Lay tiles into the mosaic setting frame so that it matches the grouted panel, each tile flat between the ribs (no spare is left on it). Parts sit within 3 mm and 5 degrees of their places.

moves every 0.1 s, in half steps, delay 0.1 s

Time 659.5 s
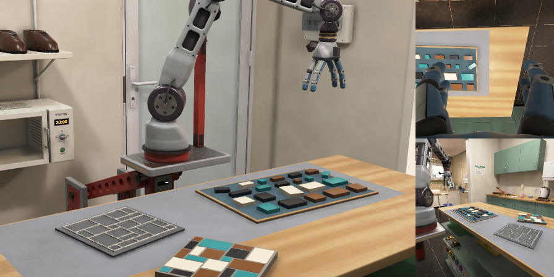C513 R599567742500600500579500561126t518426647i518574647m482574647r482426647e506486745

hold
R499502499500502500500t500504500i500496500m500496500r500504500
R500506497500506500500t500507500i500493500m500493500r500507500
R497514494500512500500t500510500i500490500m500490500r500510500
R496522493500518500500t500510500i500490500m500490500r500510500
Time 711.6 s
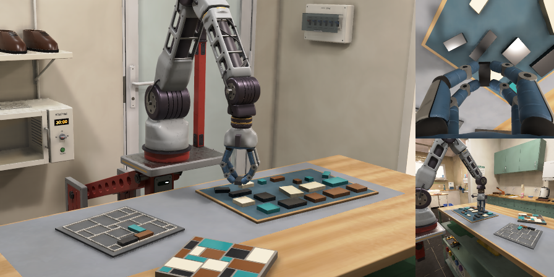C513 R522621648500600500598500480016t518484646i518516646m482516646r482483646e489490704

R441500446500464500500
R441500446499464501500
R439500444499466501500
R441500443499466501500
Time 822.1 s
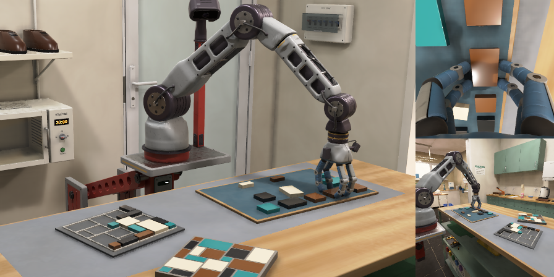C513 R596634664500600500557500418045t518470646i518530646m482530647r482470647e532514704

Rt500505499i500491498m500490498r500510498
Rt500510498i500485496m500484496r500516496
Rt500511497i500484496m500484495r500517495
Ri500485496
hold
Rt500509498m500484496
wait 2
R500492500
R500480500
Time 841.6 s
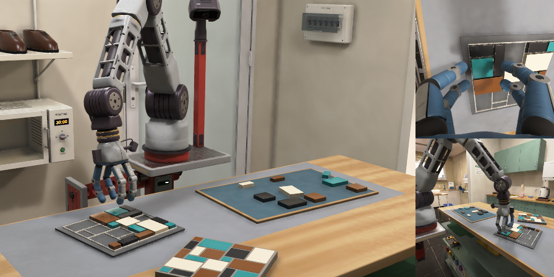C513 R441625615514598487573481434055t518464646i518535646m482536646r482465646e449497687

R570474525501502501500
R590492531503504500500
R599500536503504500500
R599500536501504501500
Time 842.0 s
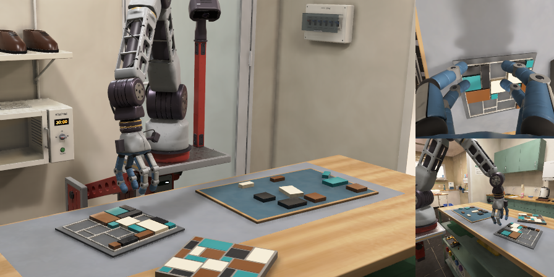C513 R460620621513598488571482432055t518464646i518535646m482536646r482465646e459491695

R601500537501504501500
R601502537503504500500
R599502536504504502500
R598502534
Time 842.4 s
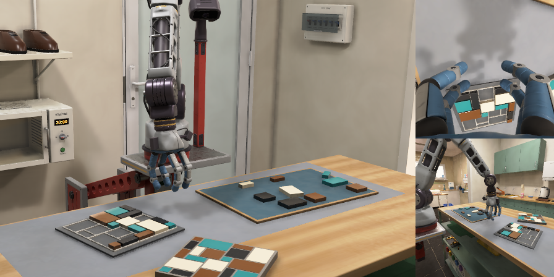C513 R481621629511599489569485430055t518464646i518535646m482536646r482465646e469489700

R599500536503502503500
R599500536503504503500
R599502536504504502500
R599502536504504502500
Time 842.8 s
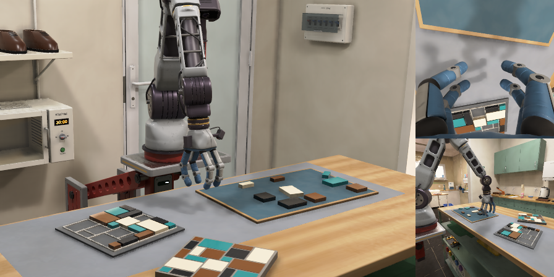C513 R500621636508599490568487428055t518464646i518535646m482536646r482465646e476488702

R601500534504504502500
R601500534504504502500
R599500536504504502500
R601502537504502502500
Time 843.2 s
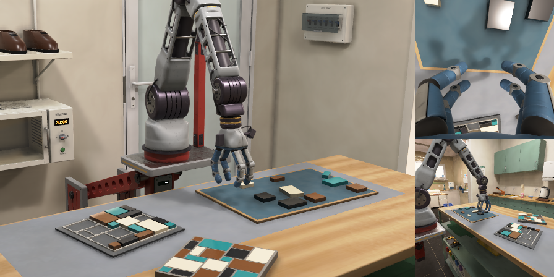C513 R524621645505600493566491425055t518464646i518535646m482536646r482465646e488489705

R599500536504502502500
R598500534504504502500
R598500534504504502500
R601502534504504502500
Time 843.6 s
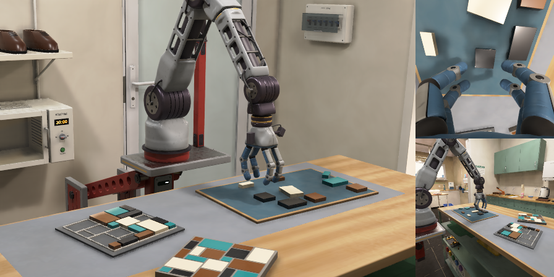C513 R542621651503600496564494424055t518464646i518535646m482536646r482465646e496491706

R599502536503504503500
R598500537501504501500
R598500537503504500500
R599500536503504500500
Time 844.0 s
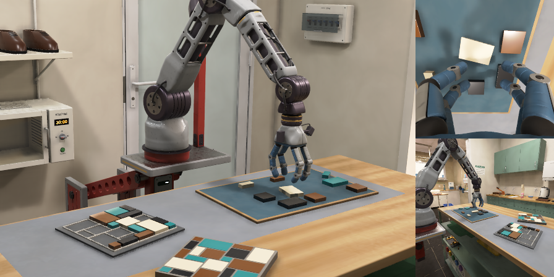C513 R563621659501600497562497422055t518464646i518535646m482536646r482465646e508495707

R599500536504502502500
R599498536503502500500
R599500536503504500500
R599500536
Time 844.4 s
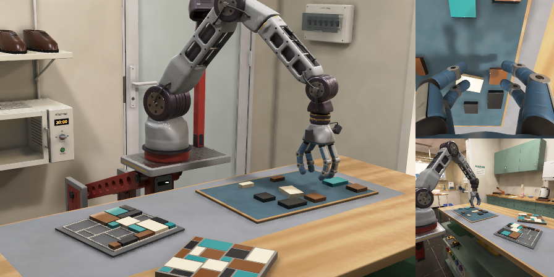C513 R587621668500600500560500420055t518464646i518535646m482536646r482465646e523503710

R599502533501504499500
R599502533500504500500
R595506534500504500500
R585514532
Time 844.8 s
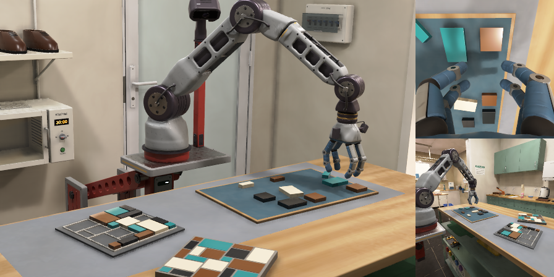C513 R608622676499600500558501418055t518464646i518535646m482536646r482465646e535512712

R557532520500502497500
R529550511
R510550505
R503540503
